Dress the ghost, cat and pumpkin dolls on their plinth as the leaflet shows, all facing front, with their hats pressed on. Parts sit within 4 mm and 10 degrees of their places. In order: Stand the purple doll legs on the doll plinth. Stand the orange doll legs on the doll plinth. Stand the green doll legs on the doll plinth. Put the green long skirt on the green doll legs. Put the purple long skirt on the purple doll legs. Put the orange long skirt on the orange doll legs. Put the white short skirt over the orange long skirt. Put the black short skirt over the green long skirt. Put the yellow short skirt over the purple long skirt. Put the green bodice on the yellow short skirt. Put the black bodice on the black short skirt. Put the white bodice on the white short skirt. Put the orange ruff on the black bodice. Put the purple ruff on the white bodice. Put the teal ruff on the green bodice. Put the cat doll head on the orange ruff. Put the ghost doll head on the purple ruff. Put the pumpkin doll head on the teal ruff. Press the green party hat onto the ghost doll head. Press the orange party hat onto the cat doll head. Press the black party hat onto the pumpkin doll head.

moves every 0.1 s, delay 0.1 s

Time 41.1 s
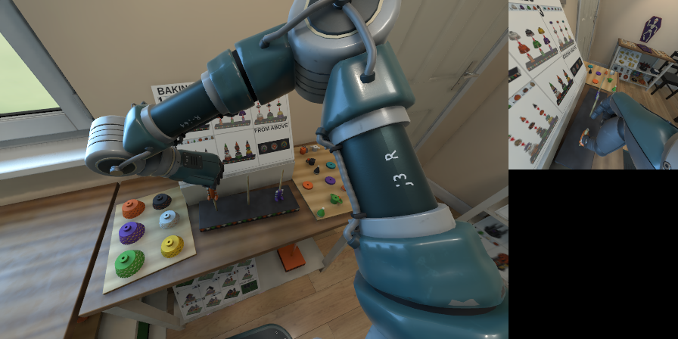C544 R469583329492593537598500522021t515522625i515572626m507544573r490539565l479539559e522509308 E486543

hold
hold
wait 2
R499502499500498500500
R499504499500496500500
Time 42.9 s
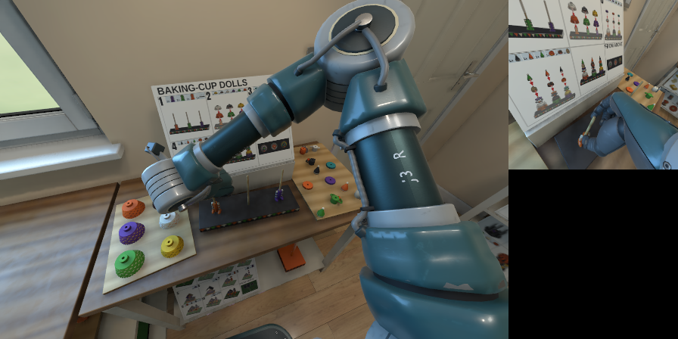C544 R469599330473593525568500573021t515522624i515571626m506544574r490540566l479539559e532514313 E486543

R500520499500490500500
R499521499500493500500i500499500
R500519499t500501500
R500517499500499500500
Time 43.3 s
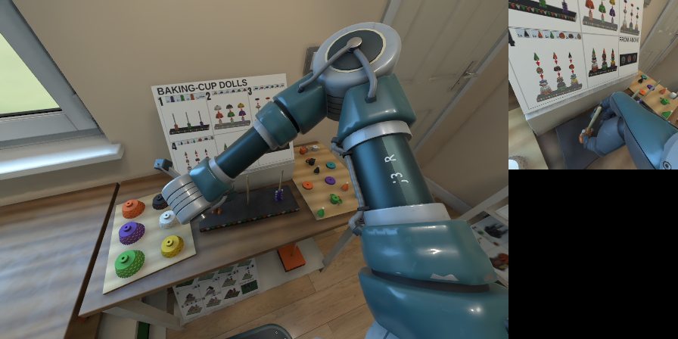C544 R468608330470593521558500582020t515522624i515571626m506544574r490540566l479539559e535519316 E486543

R500514499
R500510499e501513506
R500507499e503511505
R500504499e501506503
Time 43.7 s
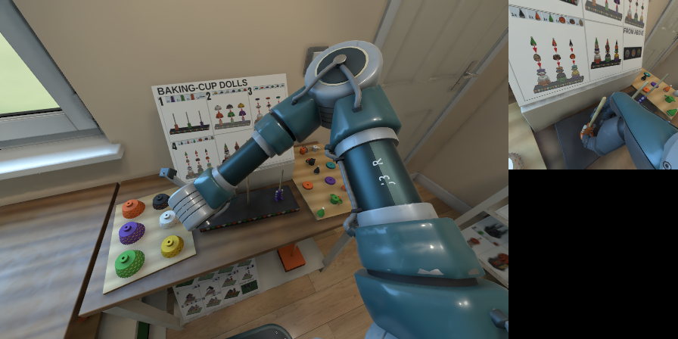C544 R469613330470593521557500582019t515523624i515570626m506544574r490540566l479539559e534524318 E486543

hold
hold
R500500499
hold
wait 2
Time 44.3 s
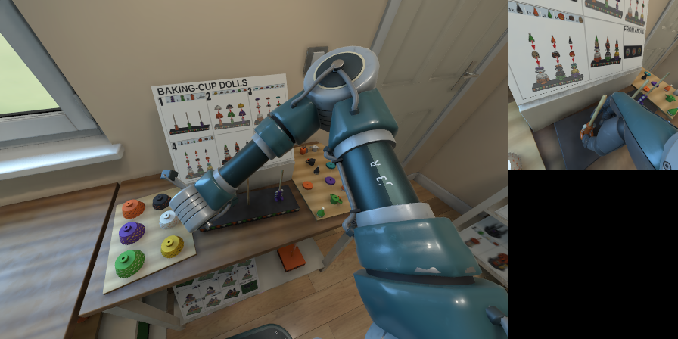C544 R469614330470593521557500582019t515523624i515570626m506544574r490540566l479539559e534526319 E486543

hold
R499501499t500502500i500498500
R498502499t500504499i500495499m500500499r500500499l500500499
R498502499t500502500i500498500m499500500r499500500l500499500
Rt500504500i500495500
Rr500500501l500500501
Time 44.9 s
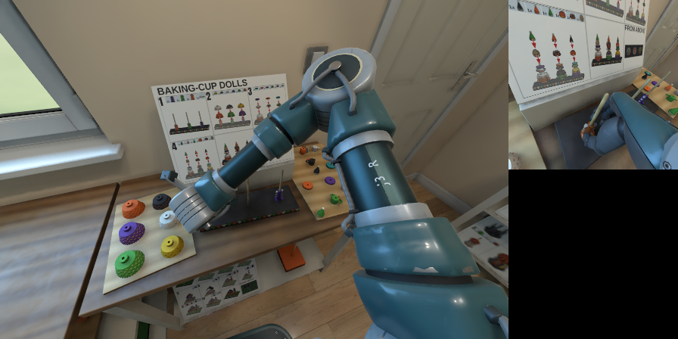C544 R469615330470593521557500582015t515526624i515568625m506544574r490540565l479539559e533526319 E486543

Rt500504500i500495500
Rt500504500i500495500m501500500
Ri500495500
Rt499503500i500495500
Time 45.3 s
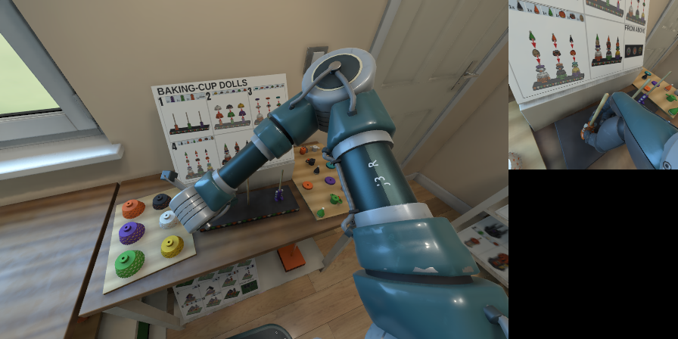C544 R469615330470593521557500582007t515531624i516561626m506543574r490540566l479539560e533526319 E486543

Rt500504500i501495500
Rt500504500i501497500
Rt500502500i500496499
Rt501505498i501493497m500500498r500500497l500500498
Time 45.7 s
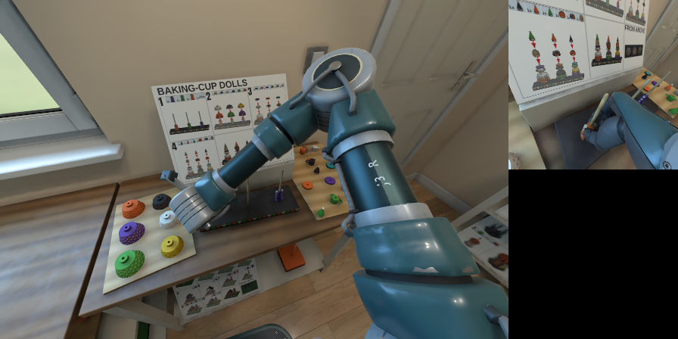C544 R469615330470593521558500582003t515533625i516559626m507543574r490540566l479539560e533526319 E486543

Rm500500497l501500497
Rt500507498i501492498m500500497r500500497
Rm500500497r500500497l501500497
Rm500500497r500500497
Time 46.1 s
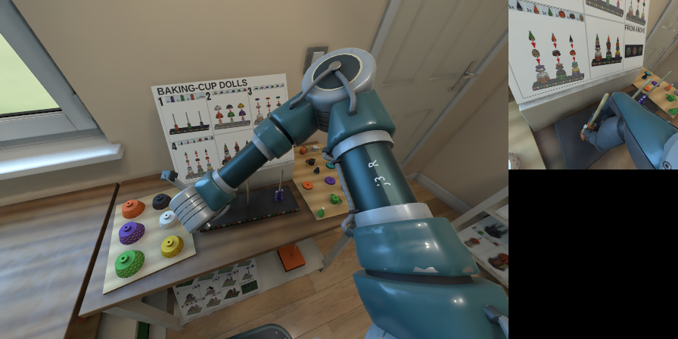C544 R469615330470593521558500582003t515533624i516558626m507544571r490540563l479539557e533526319 E486543

Rt501506499m500500497
Rm500500497r500501498l500501499
R500500499500499500500
R500500499500497500500
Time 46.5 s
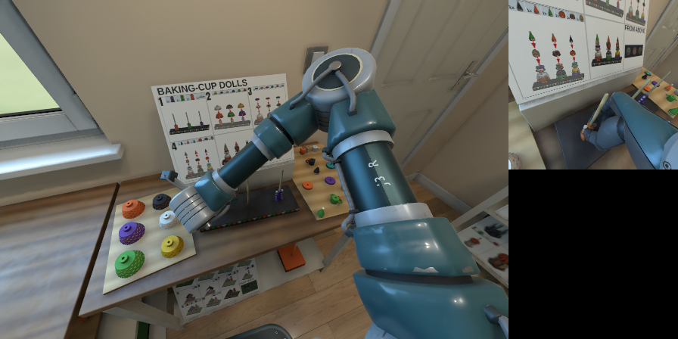C544 R469615330470593521557500582003t515533624i516558626m507544567r490541560l479540555e533526319 E486543

R499500499500496500500l500501499
R499499499500494500500
R499499499500492500500
R499500499500491500500
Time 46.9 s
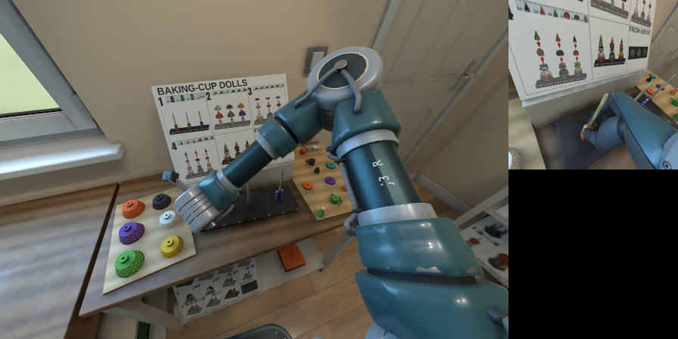C544 R469615330468593519551500586003t515533625i516558626m507544567r490541559l479541554e535526319 E486543

R499500499501491500500
R499499499500490500500
R499499499500490500500
R499500499500490500500
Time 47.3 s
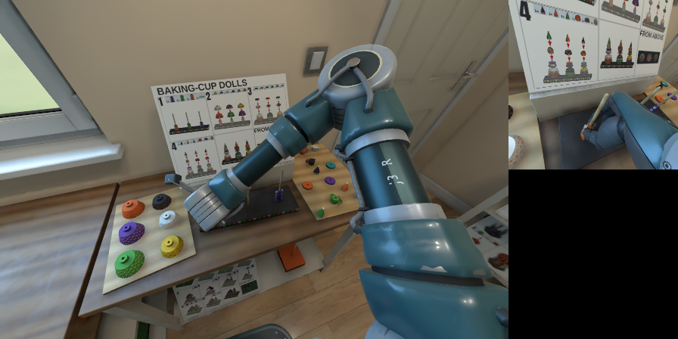C544 R469615330466593514539500592003t515533624i516558626m507544567r490541559l479541554e539525319 E486543

R499500499500492500500
R499499499500493500500
R499499499500495500500
R499500499500497500500
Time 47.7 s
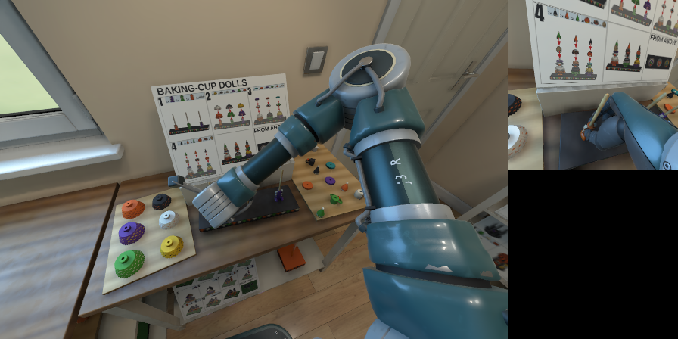C544 R468615330465593510527500596003t515533624i516558626m507544567r490541559l479541554e543525319 E486543

hold
hold
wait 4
R499500498500502500500
R499500498500504500500
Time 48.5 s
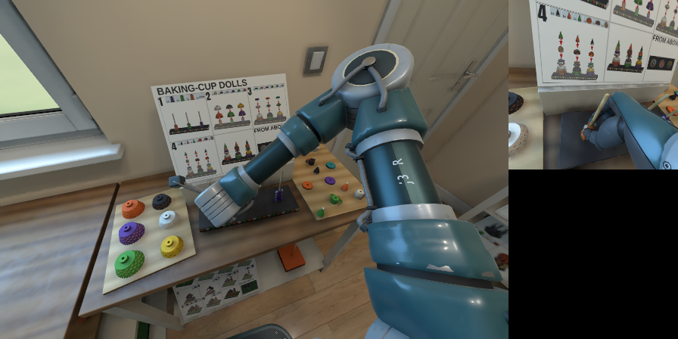C544 R468615330465593510526500597003t515533624i516558626m507544567r490541559l479541554e545525319 E486543

R499500498500505500500
R499500498500506500500
R499500498500506500500
R499500498500504500500
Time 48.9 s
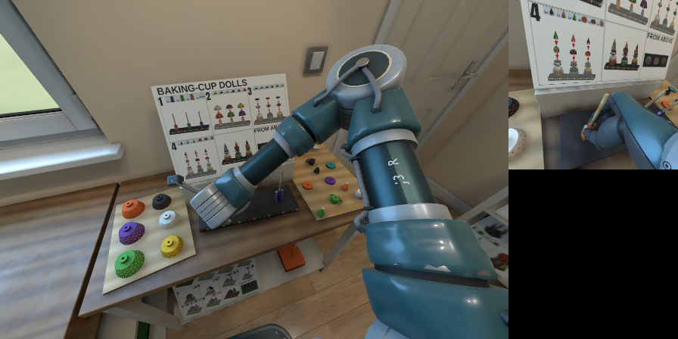C544 R469615330465593512533500594002t515534624i516558626m507544567r490541559l479541554e542525319 E486543

R499500498500503500500
hold
Rt502504499i501494498
Rt500501500i500498500
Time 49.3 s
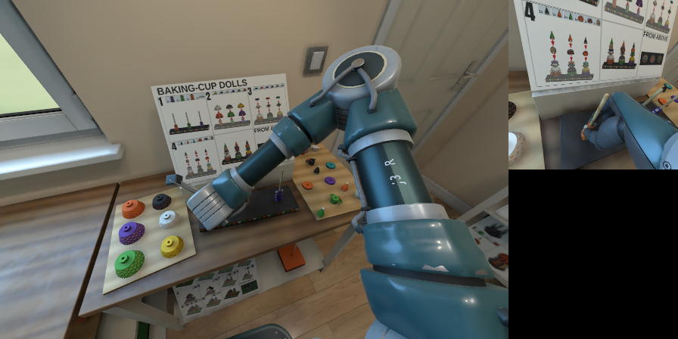C544 R469615330466593513537500593002t515534624i516558626m507544567r490541559l479541554e541525319 E486543

Rt500499500i500501500
R499500499t500499500i500501500
Rt500498500i500501500
Rt500497500i500502500
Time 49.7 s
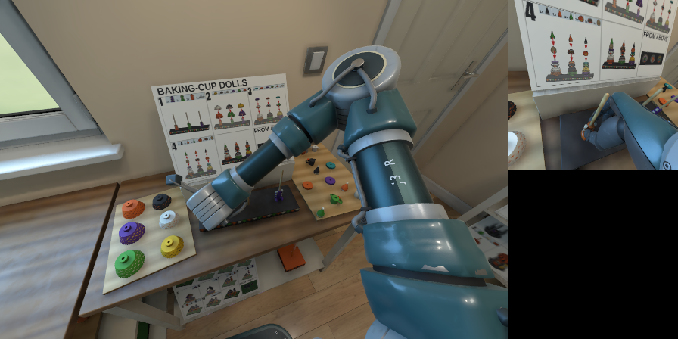C544 R468615330466593513537500593005t515532625i515560627m507544567r490541559l479541554e541525319 E486543

Rt500494500i499507499m500500501r500500501l500500501
Rt500490500i499511499m500499503r500499503
Rt500493500i499509499m500498504r500498503l500499502
Rt500497500i500504500m500499504r500499503
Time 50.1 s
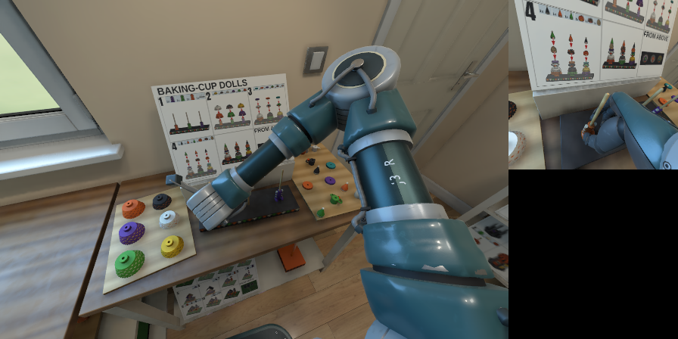C544 R468615330466593513537500593017t514524625i515569626m507543569r490540561l479541555e541525319 E486543

Rl500500502
Rm499500502r500500502l500500502
Rm499501502r500500502
Rr500501502l500499503
hold
Rm500501501
hold
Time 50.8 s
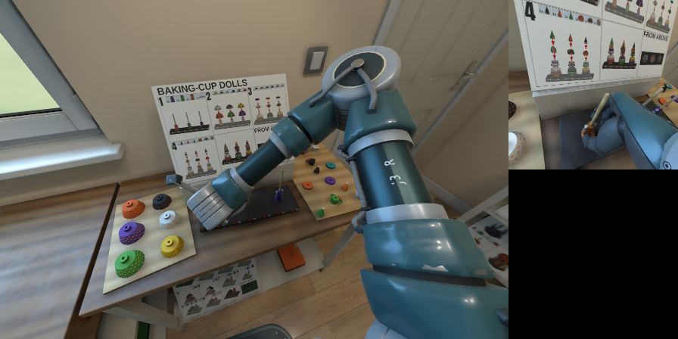C544 R469615330466593513537500593019t514523625i515571626m506543574r490540566l478539560e541525319 E486543

hold
R502496498
R506491497t501499500
R512484495e515486493
R516477492
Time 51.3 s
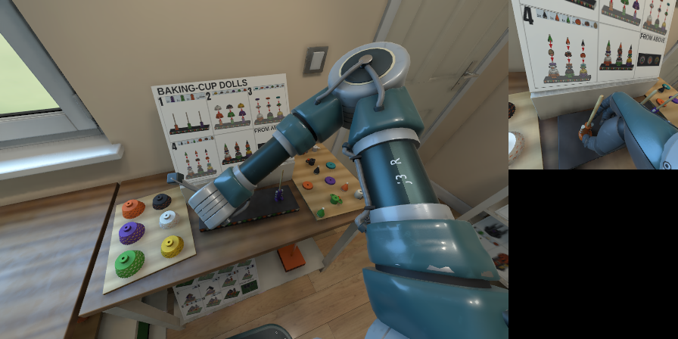C544 R470613329466593513536500593020t515523625i515571626m506543574r490540566l478539560e543524319 E486543

R522470489500499500500
R527466487500498500500
R528463486500497500500
R528463487500497500500
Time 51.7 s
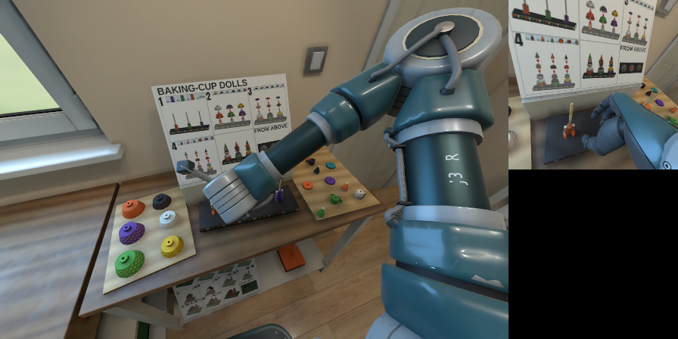C544 R481600325465593513535500594020t515522625i515571626m506543574r490540566l478539560e556516313 E486543

R533468492500497500500e553490470
R539475499500497499500e561502467
R542483508500496499500
R544490515500496500500e569541470
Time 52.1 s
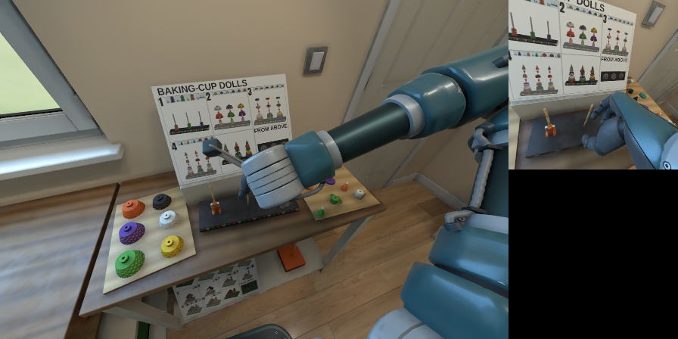C544 R496587323465593511530500595020t515522625i515571626m506543574r490540566l478539560e579512300 E486543

R546494516500496500500e567556469
R548497515501496500500e559561463
R547496515501497500500e548558458
R546496517501497500500e537555458
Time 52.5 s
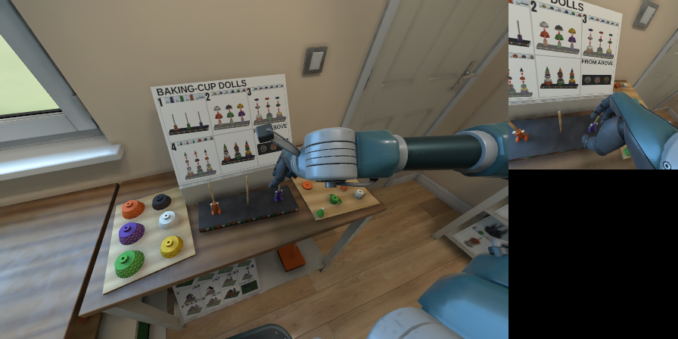C544 R516585330463593509524500597020t515522625i515571626m506543574r490540566l478539560e606533286 E486543

R543498522500497499500
R539502528500497499500t500501500
R532508534
R527511538
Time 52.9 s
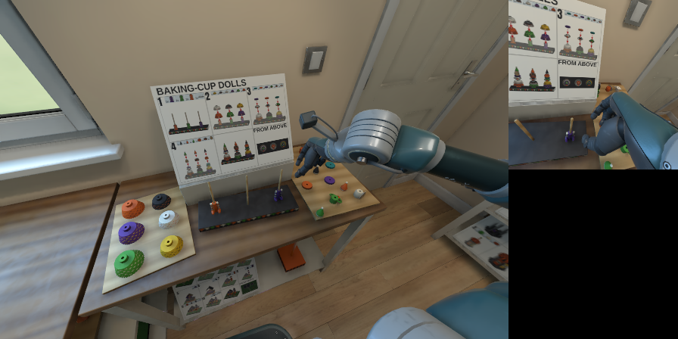C544 R534585341463593507520500598020t515522625i515571626m506543574r490540566l478539560e617551272 E486543

R524512540
R523511541t500501500i500499500
R523511540
R522511540i500498500
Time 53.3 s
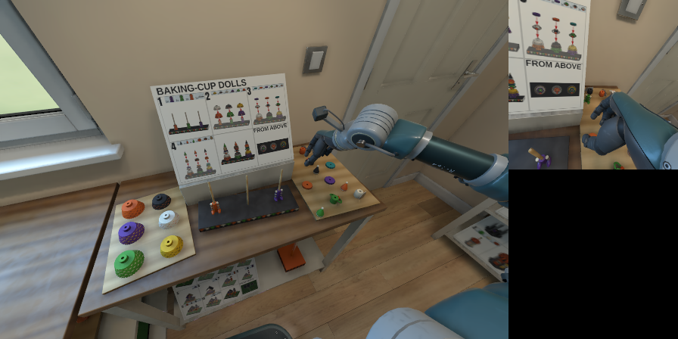C544 R544590359463593507520500598019t515523625i515571626m506543574r490540566l478539560e617552272 E486543

R519512542
R514513544
R502516544
R490517542
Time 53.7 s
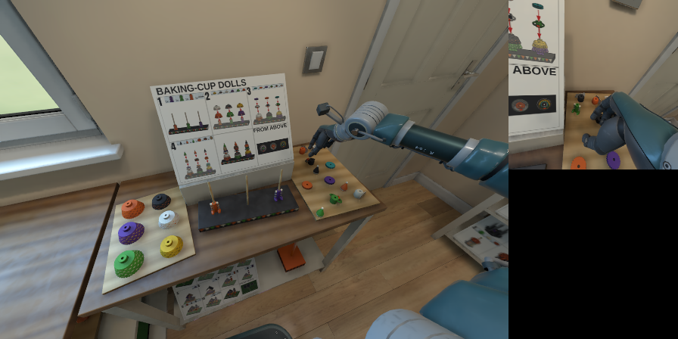C544 R552596378463593507520500598018t516524625i515570626m506543574r490540566l478539560e613549279 E486543

R482516539
R480515535
R481516529
R484517523
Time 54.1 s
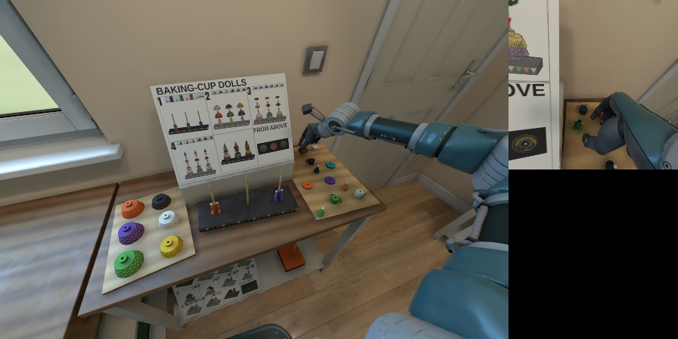C544 R546603394463593507520500598018t516524625i515569626m506543574r490540566l478539560e603544294 E486543

R487518514
R491519507
R495518501
R497514499
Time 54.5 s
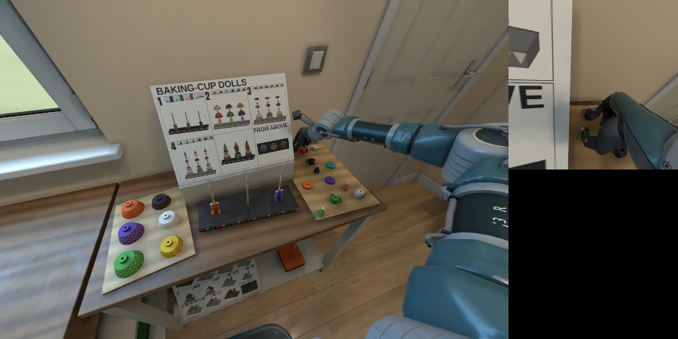C544 R542612400463593508520500598018t516524625i515569626m506543574r490540566l478539560e596546302 E486543

R498510498
R498506498
hold
hold
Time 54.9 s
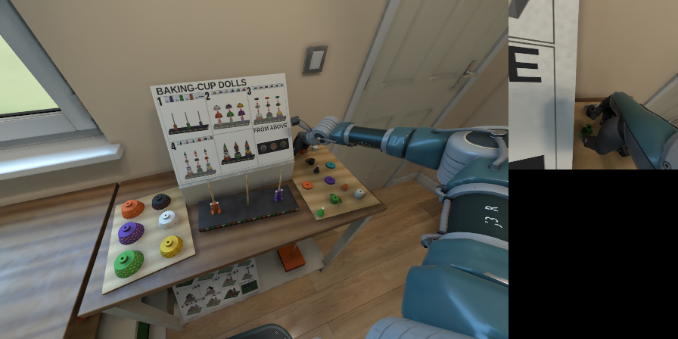C544 R541616400463593508520500598018t516524625i515569626m506543574r490540566l478539560e595548303 E486543

hold
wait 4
R499502499t500502500i500499500
R499505499t500503500i500497500
R499506498t500504499i500494499l501500499
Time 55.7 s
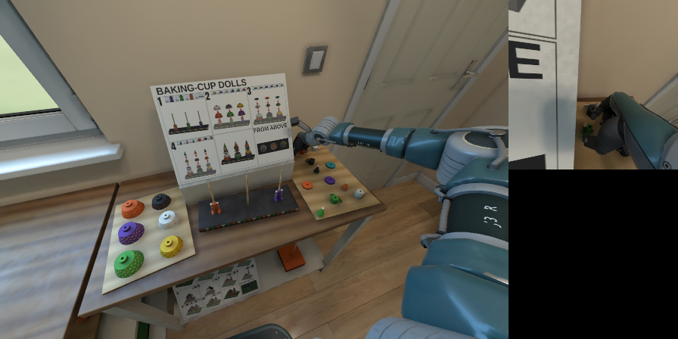C544 R541617400463593508520500598017t516525625i515569626m506543574r490540566l478539560e595548303 E486543

R500505498t500501500i500498500l501500500
Rt499500500
hold
Rt500502500i500496500
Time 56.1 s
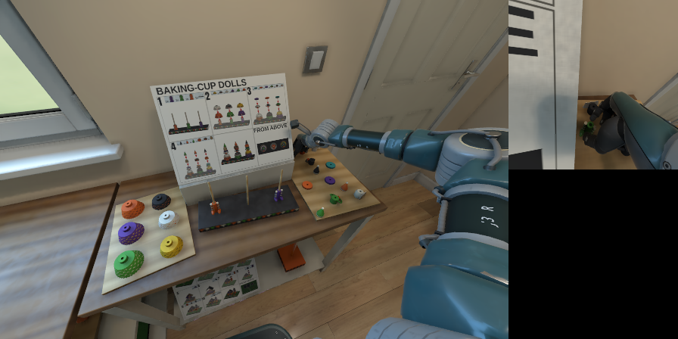C544 R541618400463593508520500598013t515527624i515566626m506543574r490541566l479539560e595549303 E486543

Rt500505500i500493500
Rt500505500i500493499
Rt500505500i501493500
Rt500504500i501494500
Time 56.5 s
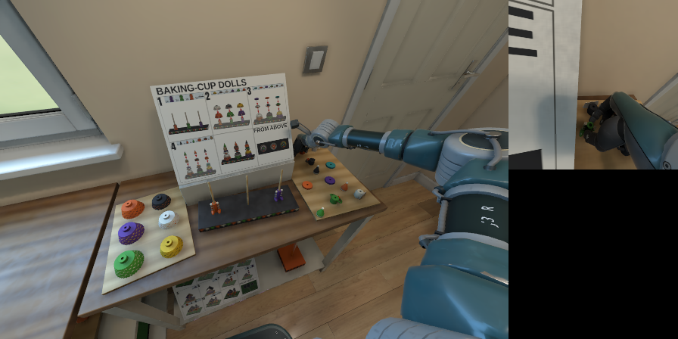C544 R541618400463593508520500598005t515531624i516560626m506544574r490541566l479539560e595549303 E486543

Rt500501500i500498500
Rt500505499i500495498m500500499r500500499l500500499
Rt501506498i501494497m500500497r500500497l500500497
Rt500508498i501492498
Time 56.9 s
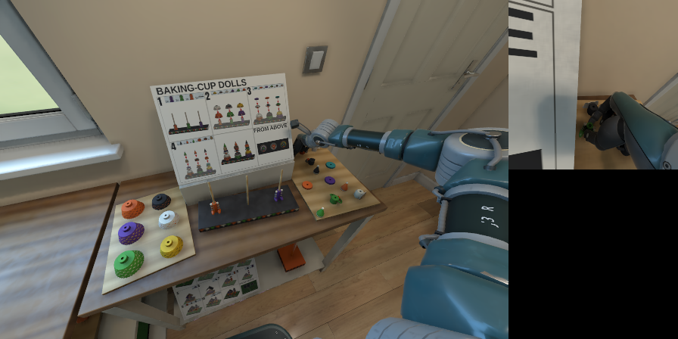C544 R542618400463593508520500598004t515532625i516557626m506544573r491541565l479539559e595549303 E486543

Ri501493498m500500497r500500497l500500497
Rm500500497r499500497
Rt501507498m500500497l500501498
hold
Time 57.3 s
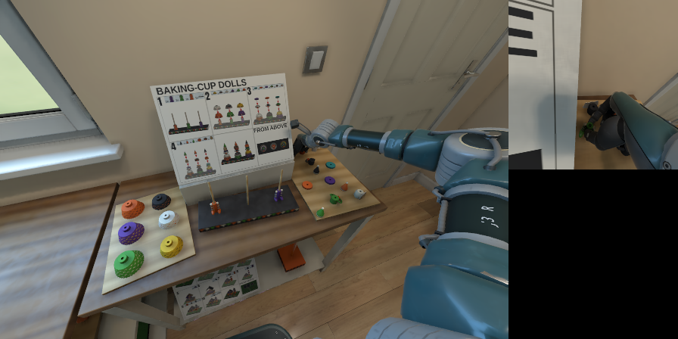C544 R541618400463593508520500598003t515533625i516557626m506544569r490540561l479539555e595549303 E486543

Rm500500497r500501498l500501498
hold
R499498499
R499495499
R500489499
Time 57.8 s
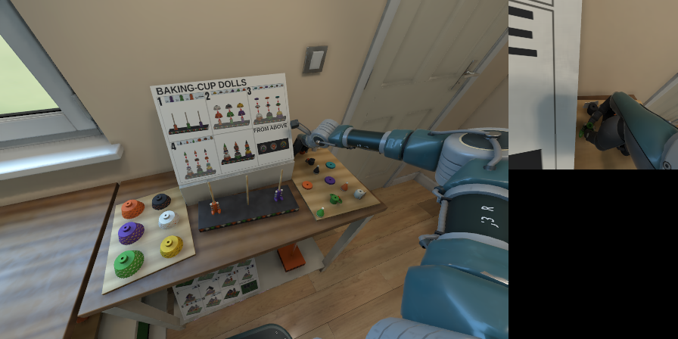C544 R541618400463593508520500598003t515533624i516557626m506544566r490541559l478541553e595549303 E486543

R501479498
R502471496
R505468487
R509469476
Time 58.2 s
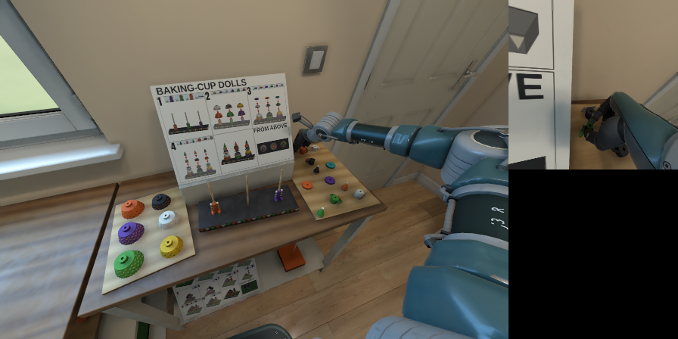C544 R542611399463593508520500598003t515533624i516557626m506544566r490541559l478541553e597546301 E486543

R512472467
R514475463
R514477462
R512478462
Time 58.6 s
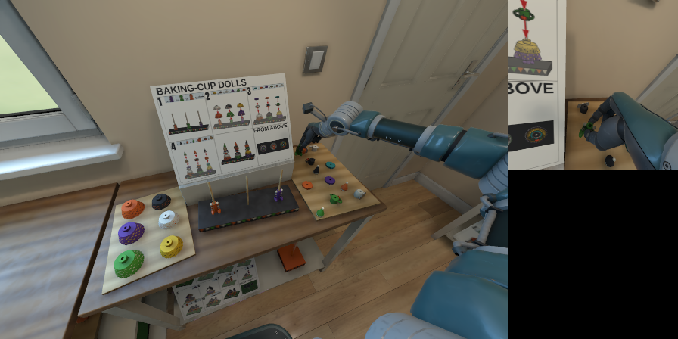C544 R547599387463593509521499598003t515533624i516557626m506544566r490541559l478541553e607546290 E486543

R506478461500498500500
R498477462500496500500
R488476464499495500500
R481477466499493500500
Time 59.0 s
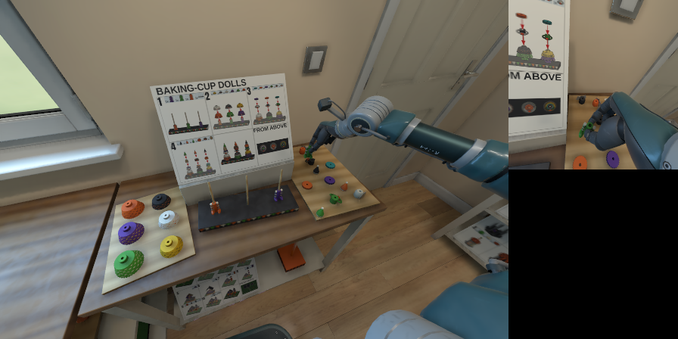C544 R550589371463593508518499598003t515533624i516557626m506544566r490541559l478541553e615551277 E486543

R477478467499492500500
R476478467499492500500
R475479466499492500500
R474480467500492500500e500494497
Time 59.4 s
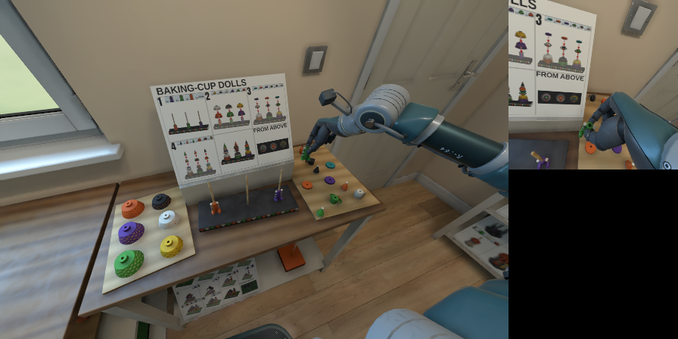C544 R542580357462593504508499600003t515533624i516557626m506544566r490541559l478541553e616551274 E486543

R467486473500492500500
R460492480500491500500
R456499485499491500500
R456500488499492500500
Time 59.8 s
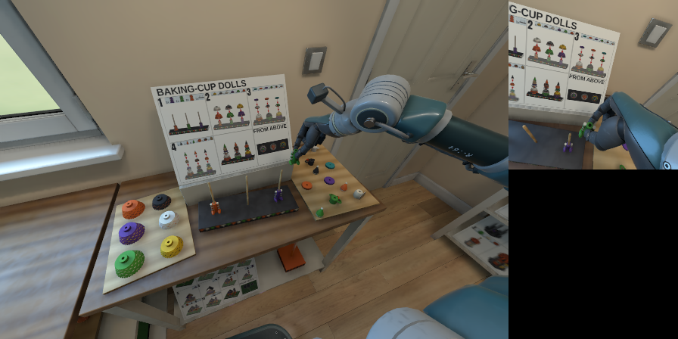C544 R528574346463593499496499600003t515533624i516557626m506544566r490541559l478541553e615547276 E486543

R456500488500492500500e484479521
R458499489500493500500
R463499491500494500500
R467501492500496500500
